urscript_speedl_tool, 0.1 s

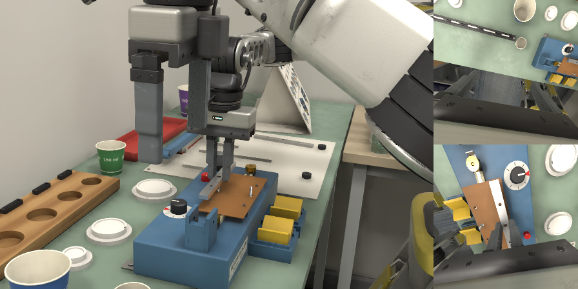R 18 336 837, 0 100 0, -95 0 31, 15. L -34 149 477, 0 100 0, 31 0 95, 110. Base. Camera 1261, 1 32 95, 100 -4 0

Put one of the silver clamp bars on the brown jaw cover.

speedl(in_tool([-0.002, 0.000, 0.014, 0.00, 0.00, 0.00]), a=5) # right
rq_move(254) # right
speedl(in_tool([0.000, 0.000, 0.000, 0.00, 0.00, 0.00]), a=5) # left
rq_move(0) # left
set_base([0.000, 0.000, 0.00])
